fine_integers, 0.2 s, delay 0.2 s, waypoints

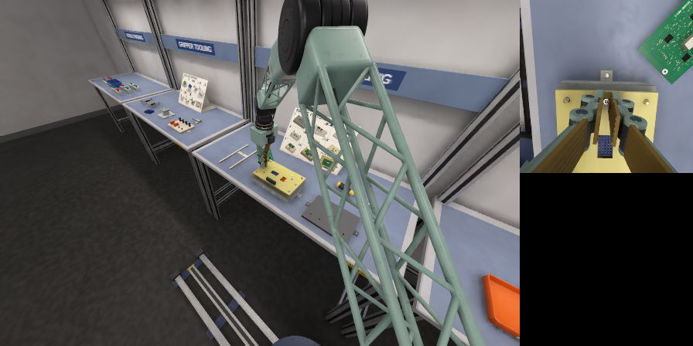R 756 561 947, 0 0 -100, 93 -37 0, 9. Camera 54 246 1590, 66 32 -68, 44 -90 0
75649,56059,94667,26002,17579,41,893

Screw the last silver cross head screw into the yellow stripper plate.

75493,56116,94667,31203,3353,-60,46
